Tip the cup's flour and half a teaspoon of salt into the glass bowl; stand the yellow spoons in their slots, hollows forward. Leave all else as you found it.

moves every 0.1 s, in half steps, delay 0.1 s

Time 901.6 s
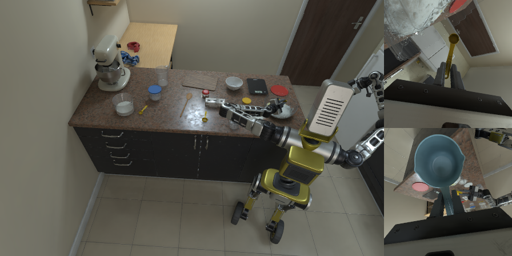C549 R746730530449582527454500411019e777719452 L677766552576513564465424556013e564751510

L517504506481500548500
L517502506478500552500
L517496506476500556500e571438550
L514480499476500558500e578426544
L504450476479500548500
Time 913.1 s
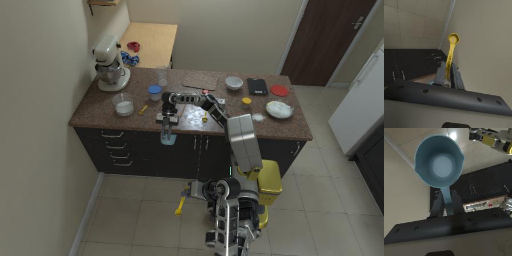C549 R470730428491582443599500485019e526721494 L495704340438575524422438491013e529711273

B575498482
B576498482
B576499481
B576499481
B576499481
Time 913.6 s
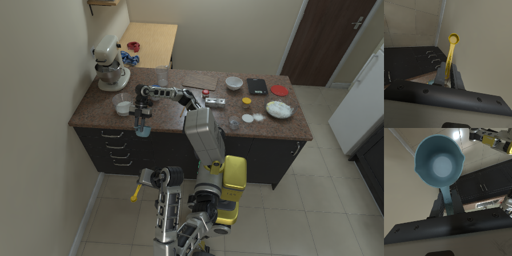C549 R432730442487582444598500478019e493721503 L452704352440575528421438497013e481711283

B576499482
B575499482
B574499482
B573499482
B572499482
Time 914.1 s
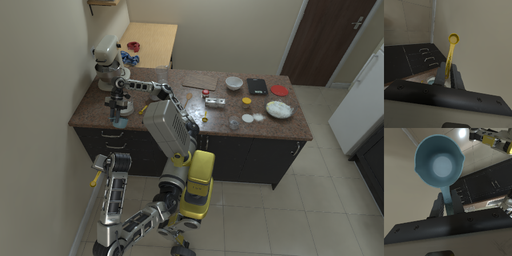C549 R396730458483582445596500471019e461721515 L409704367442575532421438502013e434711296

B571498483
B569499484
B567499484
B565499484
B562499485
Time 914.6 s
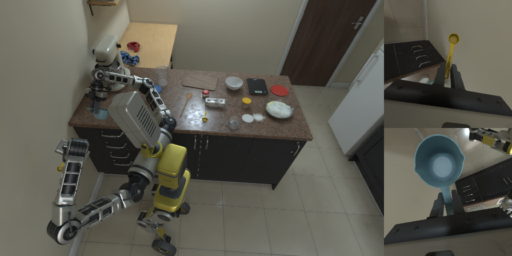C549 R366730473480582446594500466019e432721528 L374704382444575535422438507013e391711311

B560499485
B557499486
B554499487
B551500488
B548500488
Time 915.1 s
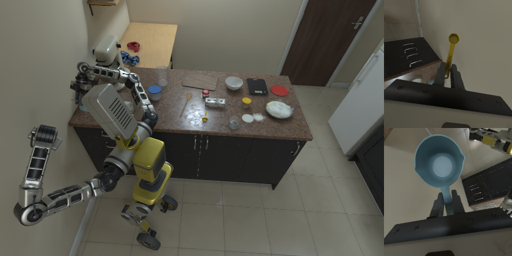C549 R337730491477582448592500460019e409721540 L339704400446575539422438512013e355711326

B545500489
B542499490
B538499491
B534500491
B530500492
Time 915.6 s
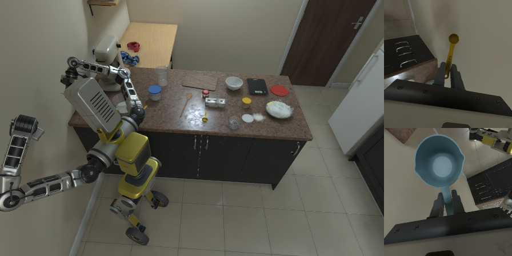C549 R318730504475582448590500457019e391721550 L317704413448575541423438515013e330711339

B526500494
B523500495
B519500495
B515500496
B510500498
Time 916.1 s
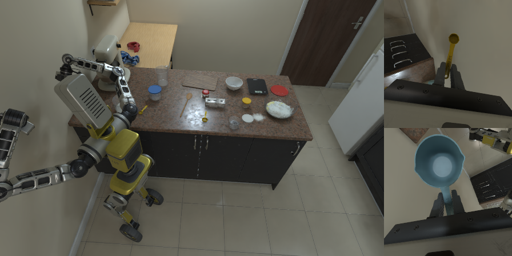C549 R307730512474582449589500454019e382721556 L304704420449575542423438517013e315711346

B506500499
hold
hold
L502500504500502500500
L506500521500512500500
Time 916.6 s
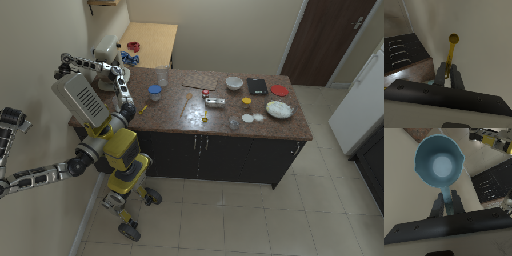C549 R305730513474582449589500454019e380721557 L301704422449575542423438517013e312711348

L512500543500524500500
L519500564500536500500
L527500573500542500500
L533500574502542500500
L533500568502540500500e483492532
